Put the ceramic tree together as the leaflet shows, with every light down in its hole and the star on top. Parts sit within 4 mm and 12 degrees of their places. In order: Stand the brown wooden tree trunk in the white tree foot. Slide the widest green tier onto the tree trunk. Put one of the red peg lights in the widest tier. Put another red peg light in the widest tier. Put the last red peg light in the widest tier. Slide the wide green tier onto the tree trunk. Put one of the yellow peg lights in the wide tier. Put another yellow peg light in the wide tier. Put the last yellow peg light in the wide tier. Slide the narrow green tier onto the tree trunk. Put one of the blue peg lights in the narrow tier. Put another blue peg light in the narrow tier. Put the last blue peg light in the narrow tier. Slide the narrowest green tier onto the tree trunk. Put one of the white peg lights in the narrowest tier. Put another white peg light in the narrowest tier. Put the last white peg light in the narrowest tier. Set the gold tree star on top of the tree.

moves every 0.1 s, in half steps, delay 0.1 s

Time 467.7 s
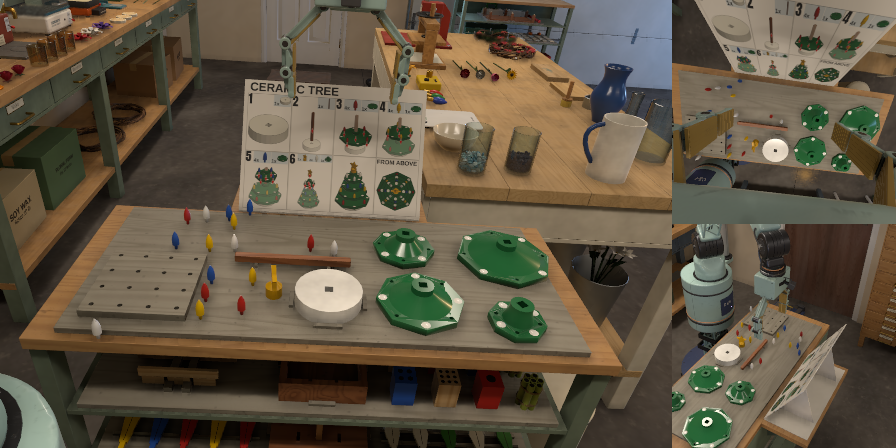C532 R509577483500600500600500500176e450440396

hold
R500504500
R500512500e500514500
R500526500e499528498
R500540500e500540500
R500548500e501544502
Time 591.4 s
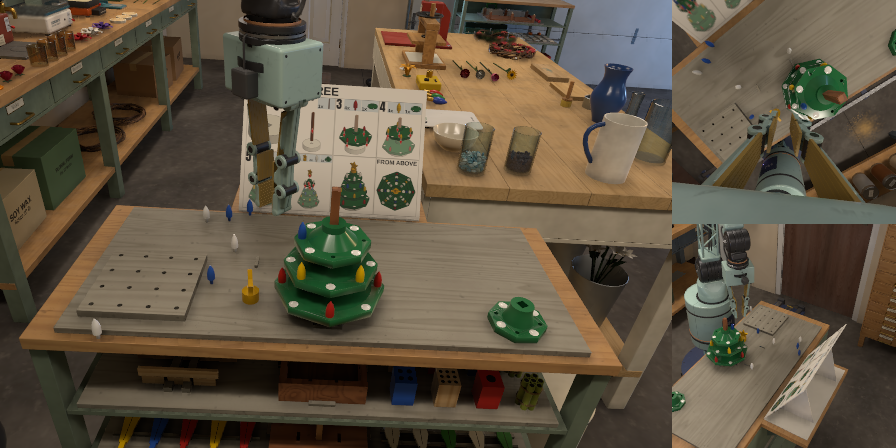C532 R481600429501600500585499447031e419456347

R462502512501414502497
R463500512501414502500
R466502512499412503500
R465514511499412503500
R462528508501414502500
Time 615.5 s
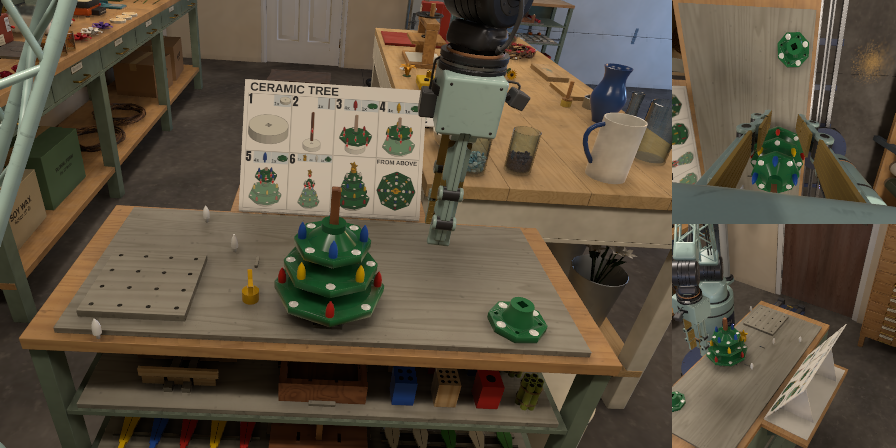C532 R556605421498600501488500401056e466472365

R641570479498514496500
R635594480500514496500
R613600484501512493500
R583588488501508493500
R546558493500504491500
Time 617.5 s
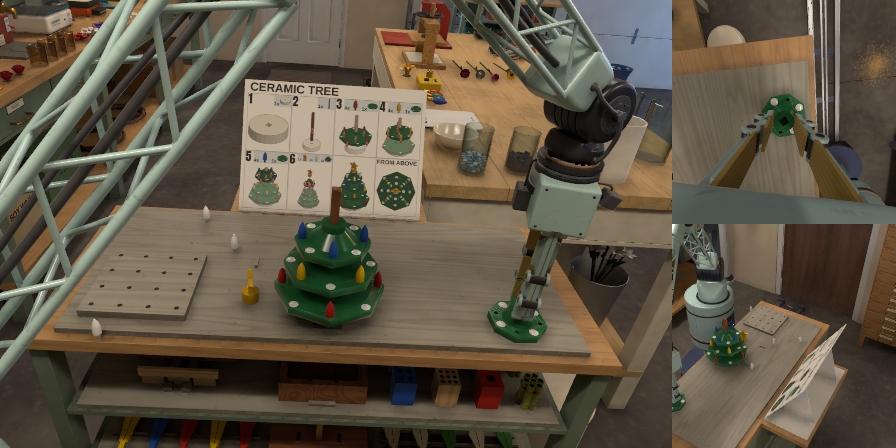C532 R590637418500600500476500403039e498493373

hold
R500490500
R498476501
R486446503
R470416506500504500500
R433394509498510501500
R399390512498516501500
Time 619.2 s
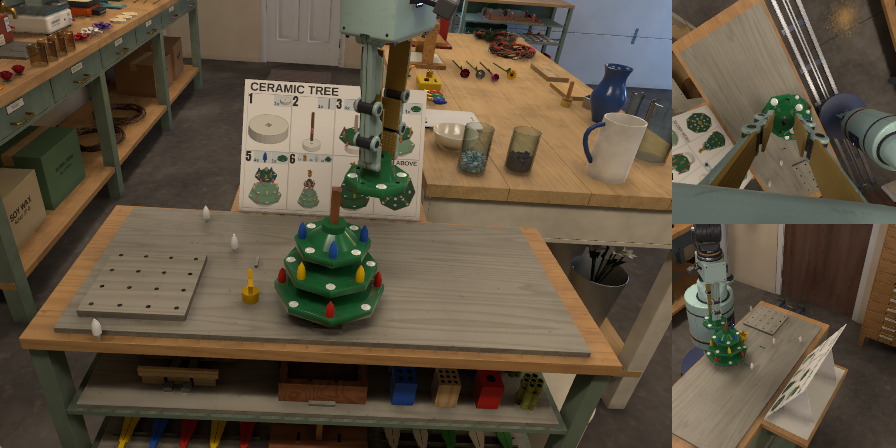C532 R516575426503600500440502420039e428457349

R454504507502506508500
R482504500
R497510499
R500516500
R500512500
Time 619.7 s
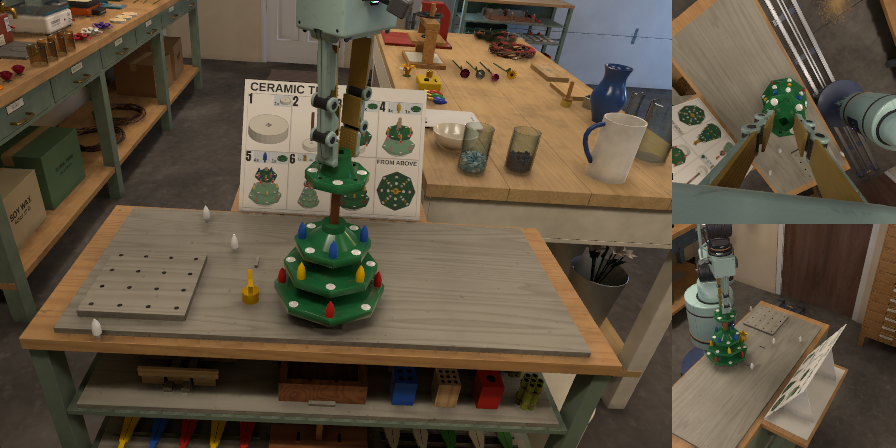C532 R507577427499600500436500423039e427457349

hold
hold
hold
hold
R501502497
R503506496
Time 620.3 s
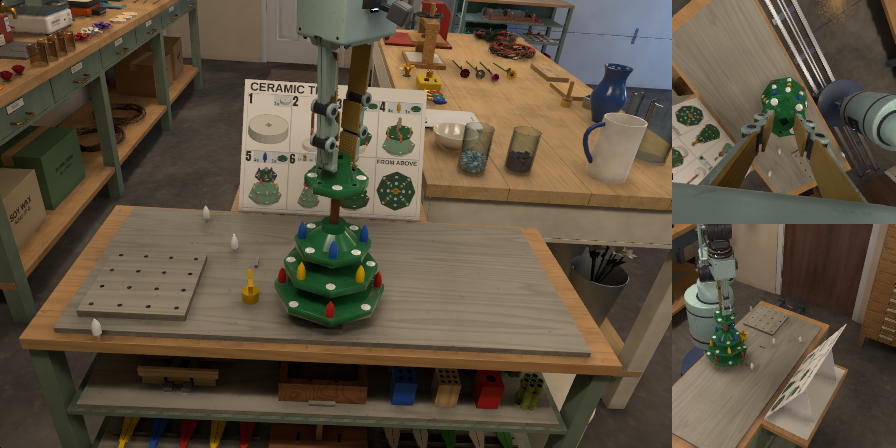C532 R507578427500600500436500423039e427457349

R501508497
R499510498
R499510498
R500508500
R501504502
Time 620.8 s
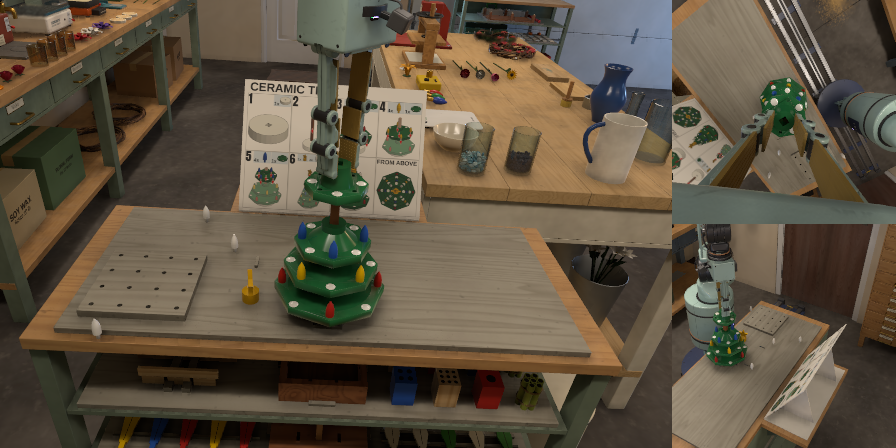C532 R507581426500600500436500423039e427457349

hold
hold
hold
R500504500
R502510499
R502528499
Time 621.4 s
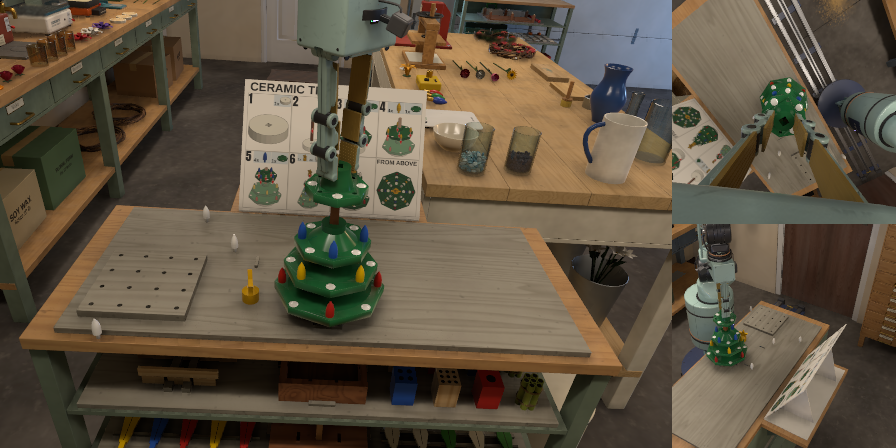C532 R507582426500600500436500423039e428457349

R503542501
R502550504
R499546503
R498532501
R500516500
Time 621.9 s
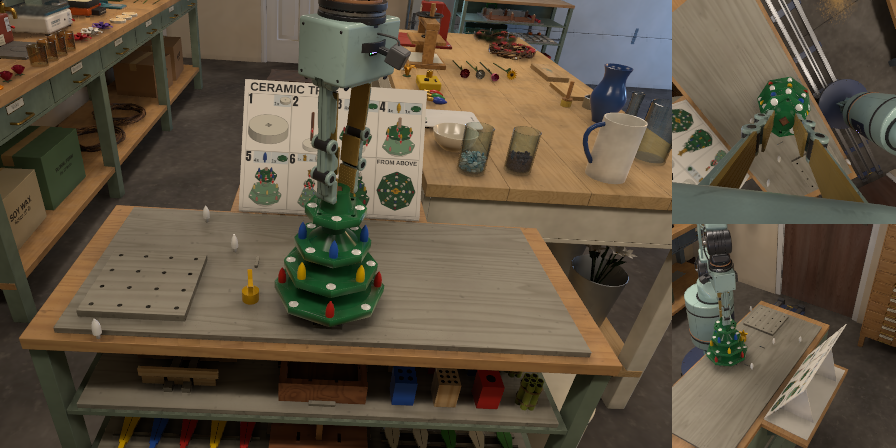C532 R508594426499600500436499423039e431459353

hold
R500500500
hold
hold
R500500500502500499515
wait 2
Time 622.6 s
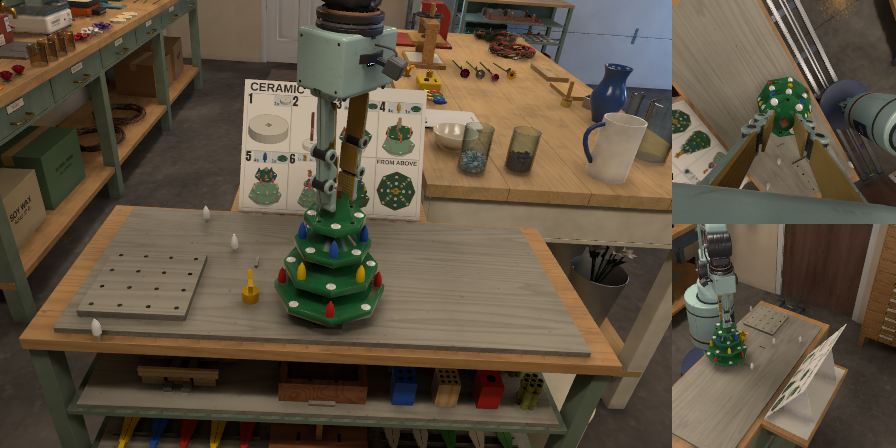C532 R508595426500600501436500423043e431458353

hold
hold
hold
R500490500
R499478498
R496460497
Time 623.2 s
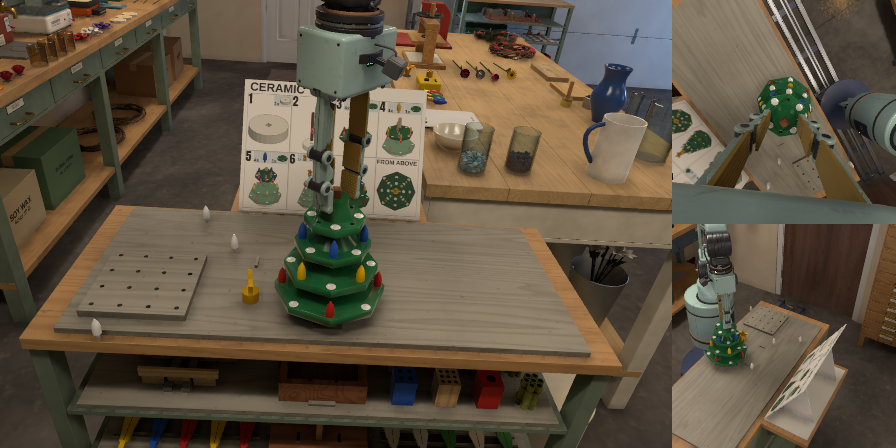C532 R508593426500600501436501423054e430458352

R494448496498498501500
R474456493496486502500
R450476489495472503500
R420490484493452504500
R402496482492436506474
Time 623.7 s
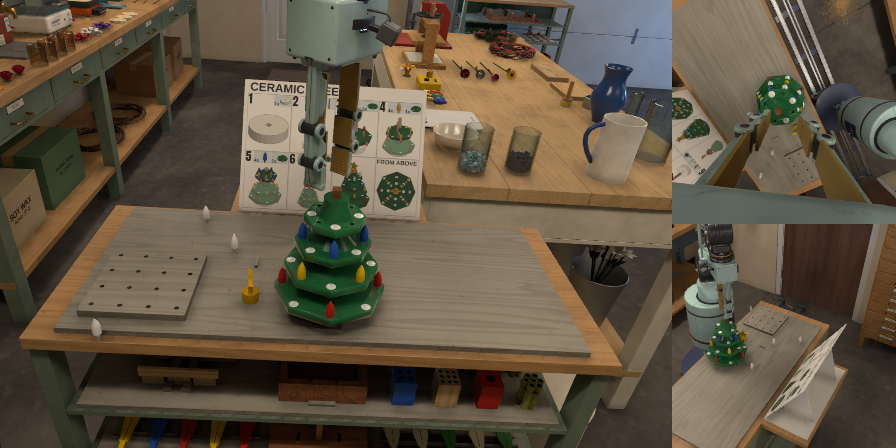C532 R500583424500600499449499414054e422456346

R399508494491428509500
R404520510490426512500
R402546513489428514500
R392566502490428516500
R384580491494426519500
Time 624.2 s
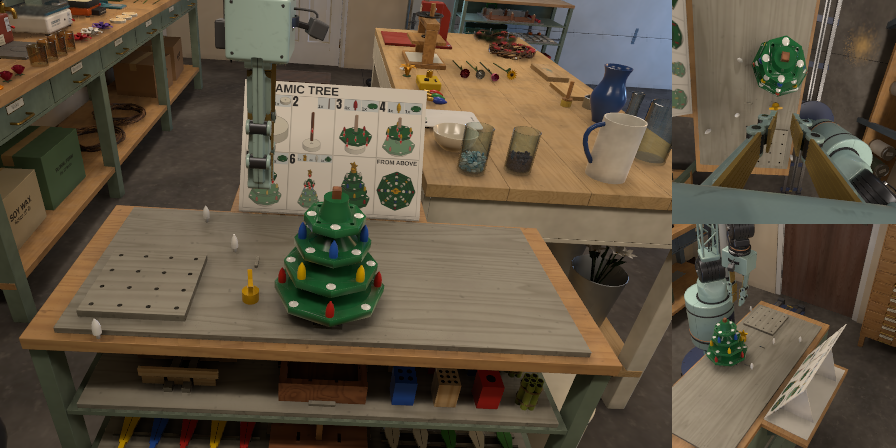C532 R473590424498599488514489402028e415455345

R376584479495426521500
R370588466495430521500
R362590457495432522500
R362590439498434523500
R367588425499440525500
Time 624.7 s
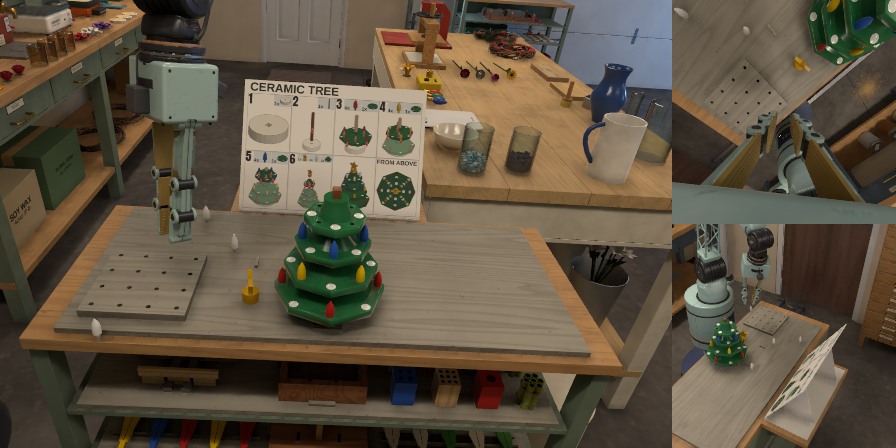C532 R438614415496598478574488434028e411455348

R385584425498450523500
R411580442499460521500
R446562462500474518500
R479536484
R496514497
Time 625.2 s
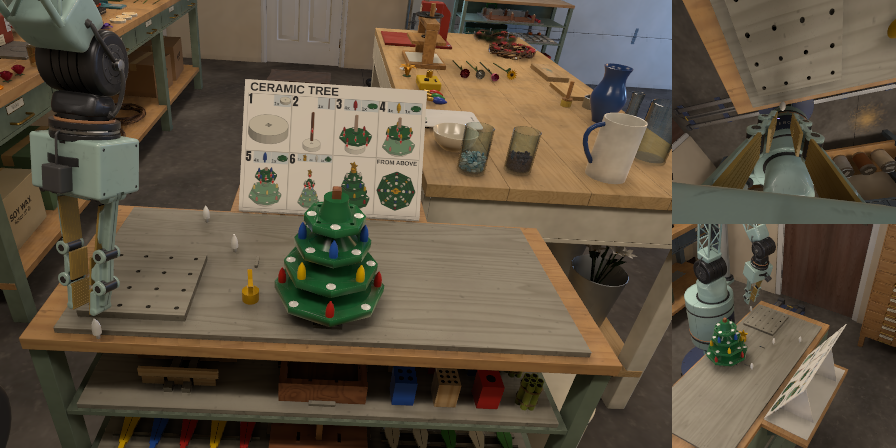C532 R415634399494596473595497468028e409456354

R500504500
hold
hold
R500504500
R501522502
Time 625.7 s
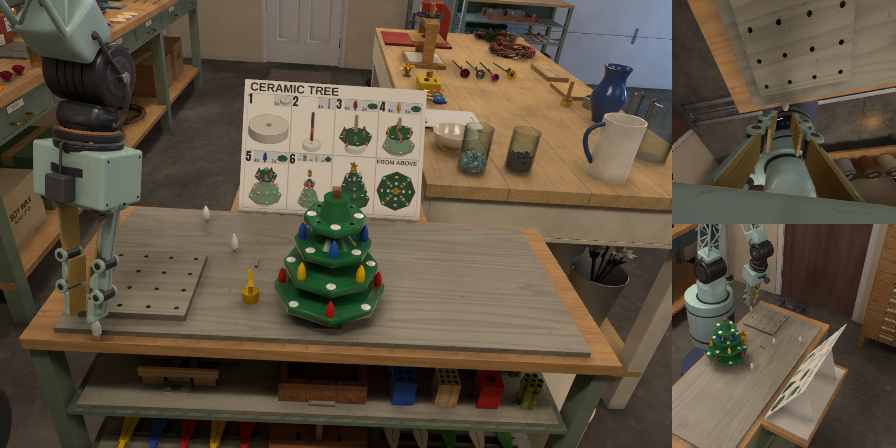C532 R415635400491596474594500466028e409457355

R501538502
R502542504
R501532502500500500481
R502520504
R501508502
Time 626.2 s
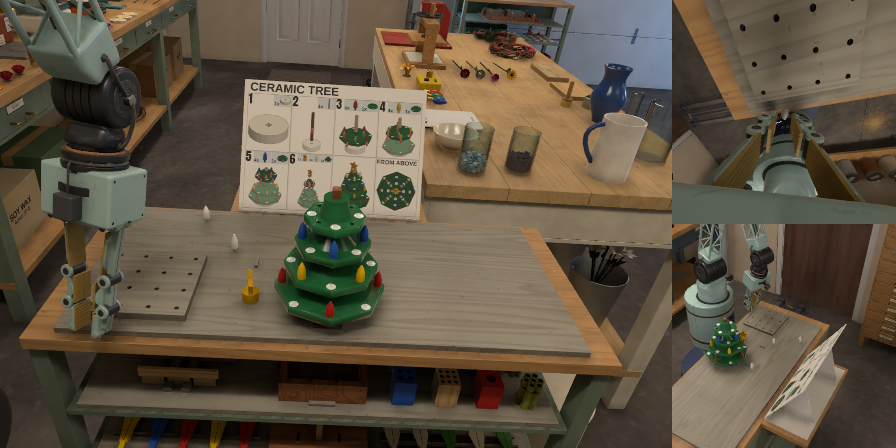C532 R415644400490596473594500466024e412459367

R500502500
hold
hold
hold
hold
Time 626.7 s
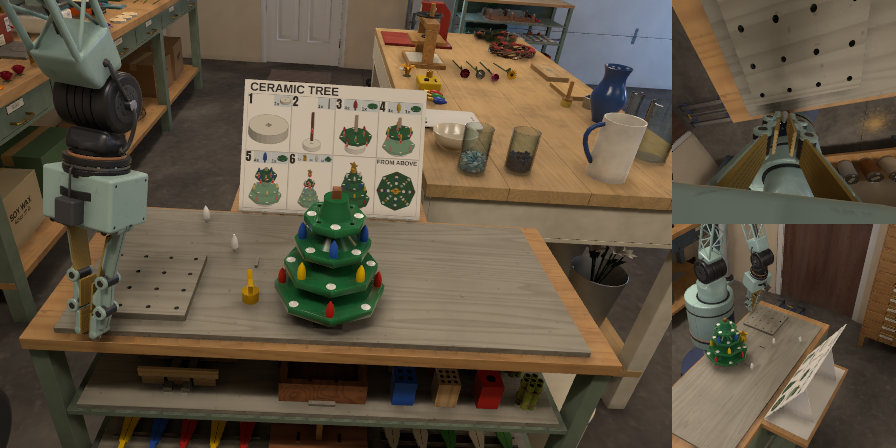C532 R416644400491596474594500466013e412459367

hold
R500492500
R502480499
R503450501500498500500
R509420509
R537400539500490500500
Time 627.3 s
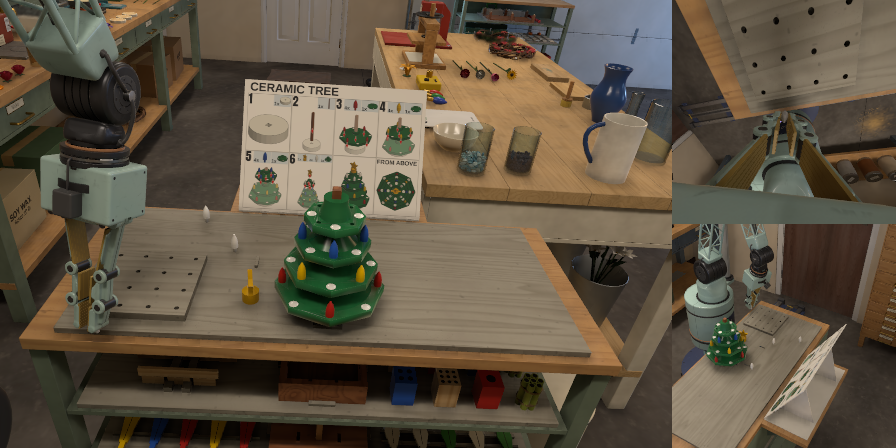C532 R416636401491596475594500467013e409456354

R573396571500482500500
R610392582498470501500
R635388569499462498500
R650390551501458493500
R653396534500456491500
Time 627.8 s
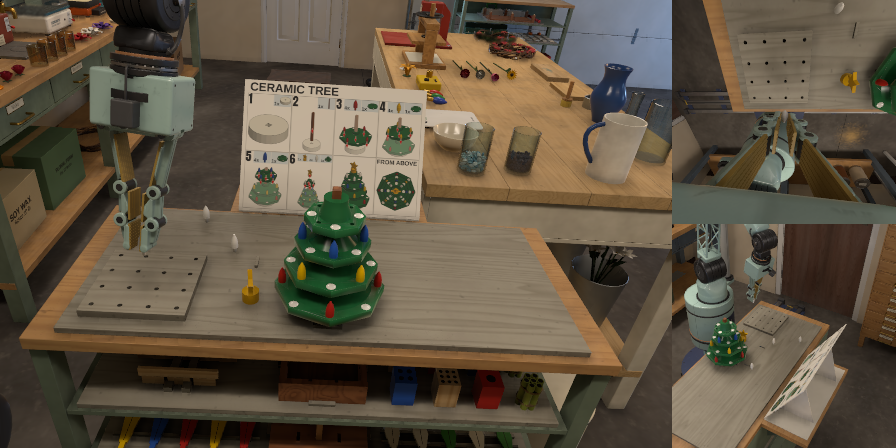C532 R441606418493597476599504490013e412456348

R646400519500454491500
R635406507497456490500
R620432490497456490500
R610462479497454490500
R603486469497454490500
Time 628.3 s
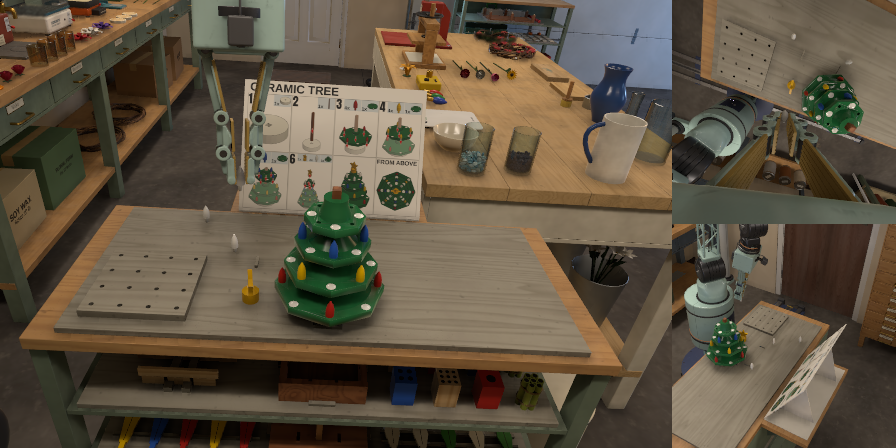C532 R477583420504598478595503531013e416455345

R601496470496456491500
R615502492496456491500
R628504515496458491500
R611512521494466492500
R580520514496476491500
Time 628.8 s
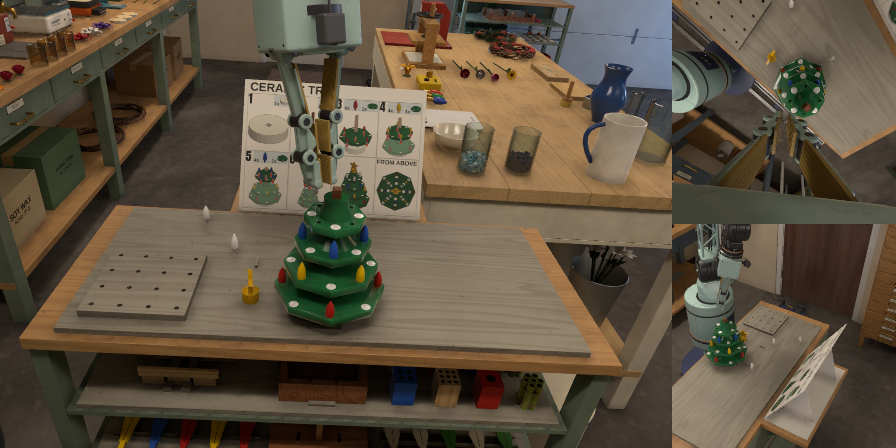C532 R507583418514597480576502565013e426457352

R544538507499486489500
R516552501501492493500
R500546500
R497530499
R498514501
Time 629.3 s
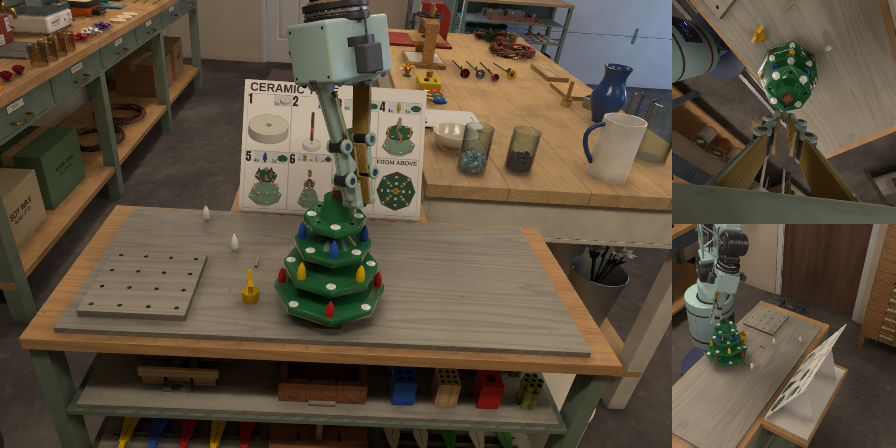C532 R515593420520596480570500571013e429459356

hold
R500500500
hold
hold
R500504500
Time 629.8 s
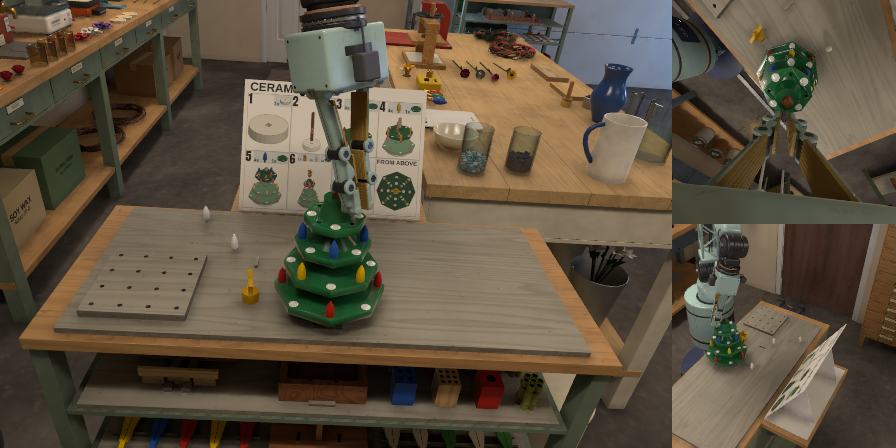C532 R515594420520596481570500571013e429459356

R500510500
R500512500
R500510500
R500510500
R500512500
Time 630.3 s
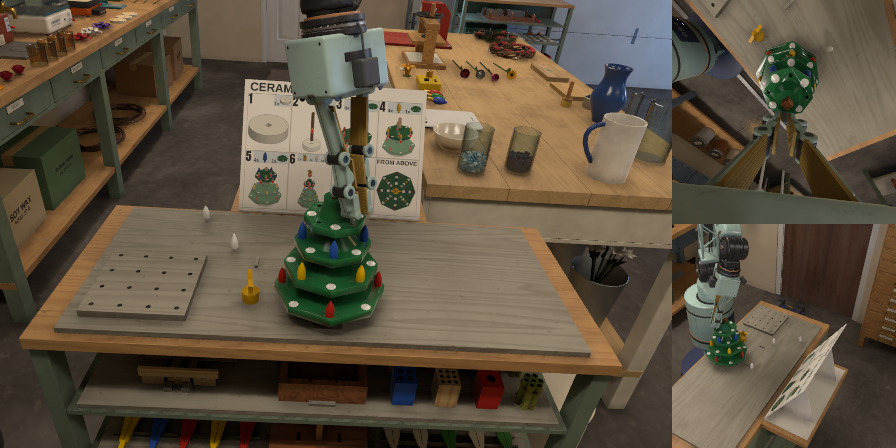C532 R515596420520596481570500571013e430459357

R500512500
R500508500
R500504500
R500502500
hold
